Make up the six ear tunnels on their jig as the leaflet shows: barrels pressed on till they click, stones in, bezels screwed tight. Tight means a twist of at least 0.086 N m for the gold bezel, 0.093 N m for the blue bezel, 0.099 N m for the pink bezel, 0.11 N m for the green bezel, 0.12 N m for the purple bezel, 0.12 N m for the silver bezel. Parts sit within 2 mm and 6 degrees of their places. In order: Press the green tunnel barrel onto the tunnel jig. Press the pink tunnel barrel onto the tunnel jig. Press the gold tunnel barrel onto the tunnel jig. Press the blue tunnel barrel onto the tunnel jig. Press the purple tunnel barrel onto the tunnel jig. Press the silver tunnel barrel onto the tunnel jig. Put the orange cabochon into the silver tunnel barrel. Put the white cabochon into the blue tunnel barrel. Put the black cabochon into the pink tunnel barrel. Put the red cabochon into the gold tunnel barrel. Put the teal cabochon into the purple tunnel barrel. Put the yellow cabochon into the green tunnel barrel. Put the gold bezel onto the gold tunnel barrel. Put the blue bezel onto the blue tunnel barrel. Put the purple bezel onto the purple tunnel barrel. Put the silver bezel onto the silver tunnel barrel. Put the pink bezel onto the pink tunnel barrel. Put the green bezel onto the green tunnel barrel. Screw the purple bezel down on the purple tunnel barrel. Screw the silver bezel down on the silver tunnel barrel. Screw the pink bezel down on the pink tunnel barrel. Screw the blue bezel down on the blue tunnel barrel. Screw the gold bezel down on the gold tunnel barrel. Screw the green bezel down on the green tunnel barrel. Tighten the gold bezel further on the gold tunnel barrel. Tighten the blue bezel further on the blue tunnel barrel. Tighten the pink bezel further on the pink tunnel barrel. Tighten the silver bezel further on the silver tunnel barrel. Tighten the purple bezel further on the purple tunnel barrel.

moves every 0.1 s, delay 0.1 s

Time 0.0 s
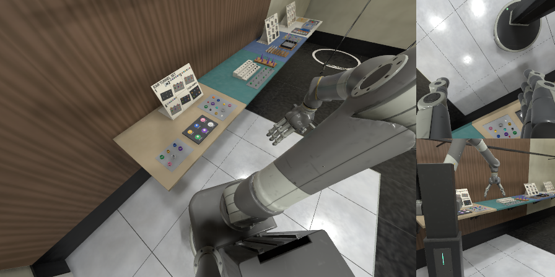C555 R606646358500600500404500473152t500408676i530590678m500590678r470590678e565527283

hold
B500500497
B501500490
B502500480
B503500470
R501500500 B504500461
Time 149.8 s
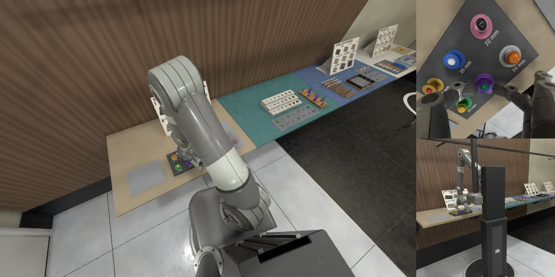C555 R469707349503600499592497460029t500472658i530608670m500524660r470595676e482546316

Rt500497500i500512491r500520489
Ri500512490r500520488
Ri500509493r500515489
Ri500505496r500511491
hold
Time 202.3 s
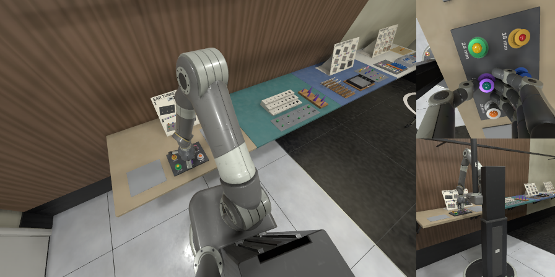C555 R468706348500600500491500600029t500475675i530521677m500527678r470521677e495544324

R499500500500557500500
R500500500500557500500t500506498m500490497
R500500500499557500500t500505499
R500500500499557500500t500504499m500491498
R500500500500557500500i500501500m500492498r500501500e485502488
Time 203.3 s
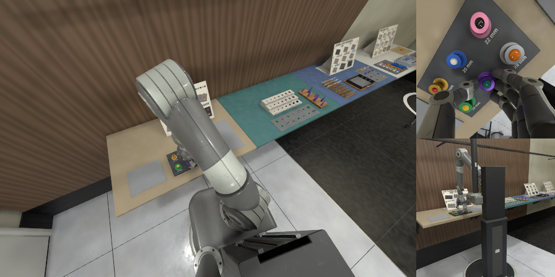C555 R468706349500600500584500446029t500475675i530521677m500527678r470521677e477546311

R501499501500523500500t500499500i500501500m500502500r500501500
R501497500500498500500t500498500i500503500m500504500r500503500
R502495499500475499500t500497500i500504500m500505500r500504500
R501493499501456500500t500495500i500506501r500506501
R499491499501445500500t500495500i500505501m500501500r500506501
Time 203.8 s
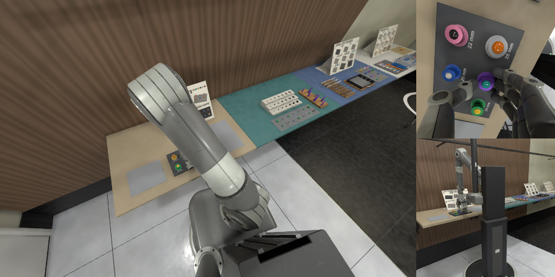C555 R468705349500600500570500428035t500472676i530524677m500530679r470524677e475546308

R500490500500443500500i500505501e523490508
R500490500500443500500t500498500e524491509
R502491501500443500500r500502500
R504492501500443500500
R507495503499444500500m500499499
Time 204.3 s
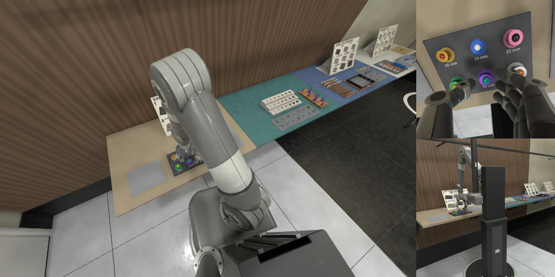C555 R468699349500600501596500530041t500467676i530530678m500532679r470529678e487540312

R510497505499443500500t500499499i500502500m500501499r500502500
R513499507500443500500t500498499
R515500507500443500500t500499500i500502500
R516500507500444500500
R517500509500443500500
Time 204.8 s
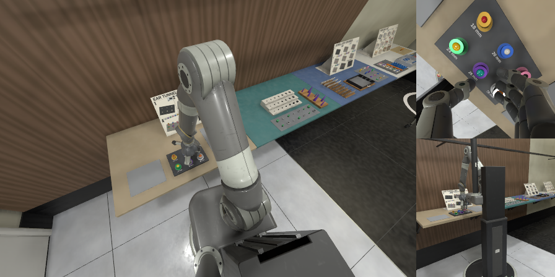C555 R474698351500600500515500599043t500466675i530532678m500532678r470532678e500539319

R517500509500443500500
R516500508500443500500
R514500507500443500500
R512501507500444500500
R510504506500443500500
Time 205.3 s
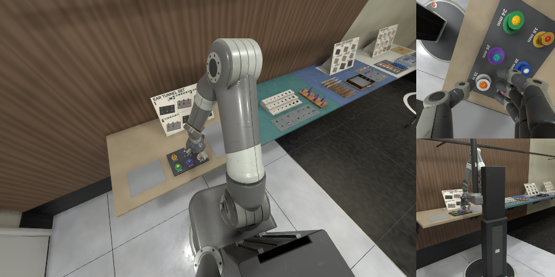C555 R483698356500600500418499557043t500466676i530532678m500532678r470532678e515539327

R506507504500443500500e522510515
R503509502500444499500e518512516
R501510501500443499500
R500510500500443500500
R500509500500449500500
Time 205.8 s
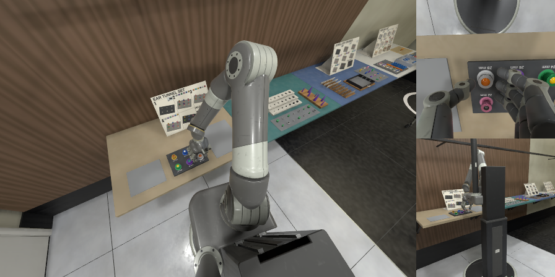C555 R486702358500600500413500451043t500466676i530532678m500532678r470532678e526545335

R500507500501461500500
R499504500501475500500
R500501499500489500500
hold
hold
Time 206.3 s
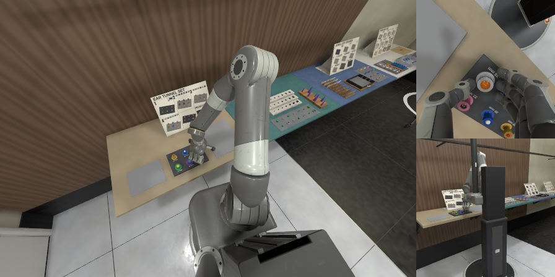C555 R486705358500600500460500409043t500466676i530532678m500532678r470532678e530549339

R500500500500500500500
hold
hold
R500500501500502500500t500505500i500495500m500496500r500496500
R500500501500506500500
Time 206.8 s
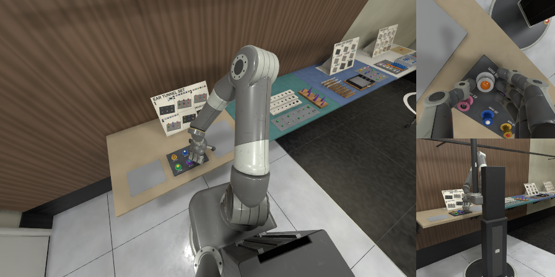C555 R486705358500600500460500408043t500466676i530532678m500532678r470532678e530549339

R500500501500516500500t500505500m500496500r500496500
R500500500500528500500t500505500i500495500m500496500r500496500
R500500499500541500500m500496500r500496500
R501500499500550500500m500500501
R501500499500555500500t500506498m500498499
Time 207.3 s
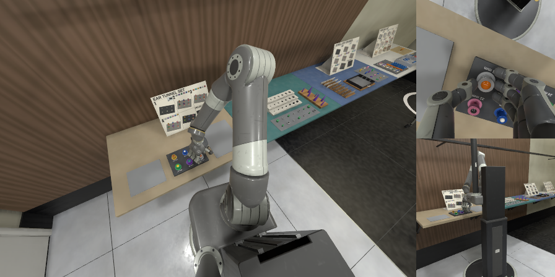C555 R486705358500600500425500434033t500472676i530525678m500528678r470526678e526548337

R500501499500556500500t500512496i500496499m500494498r500497499
R500501499500556500500t500513495i500495498m500492497r500496498
R500500499500556500500t500510497i500497499m500494499r500497499
R499499499500557500500i500498499m500492498r500497499
R498499499500557500500t500508498r500499500
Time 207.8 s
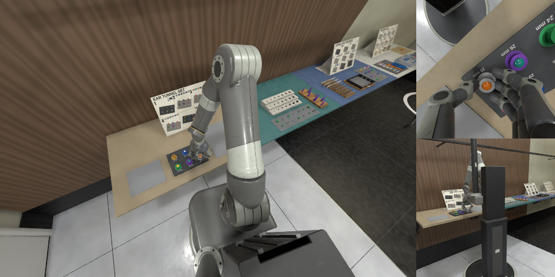C555 R487705358500600500407500536030t500475675i530521676m500529678r470522676e516545333

R498500500500556500500t500507498
R498500500500556500500t500506498m500492498
R498500500500556500500t500505499i500501501r500501501
R499500500500557500500
R499500501500557500500t500504499m500493499
